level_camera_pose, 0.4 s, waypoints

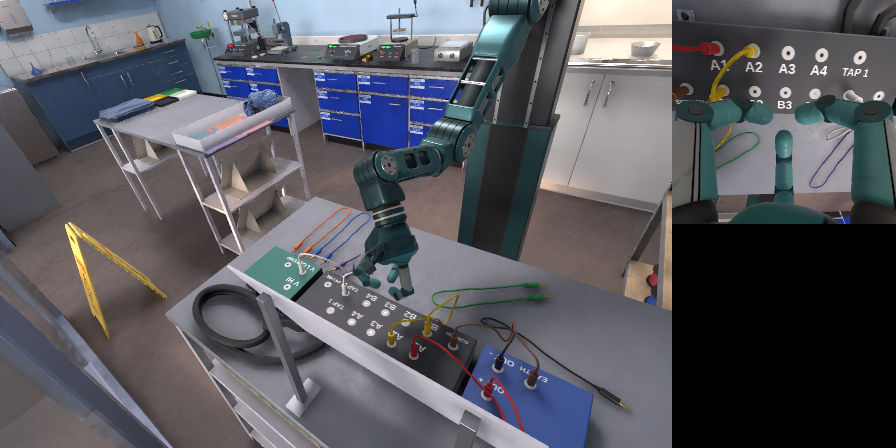R 39 538 476, -12 99 -7, -45 1 89, 24, tips 0 -21 136, 18 10 136, -17 10 136. Base. Camera 1503, -7 60 79, 99 12 0
R510634369488599493455501589024t500500500i500500500m500500500 B500500500

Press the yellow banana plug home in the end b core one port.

R519635362485598486420496559025
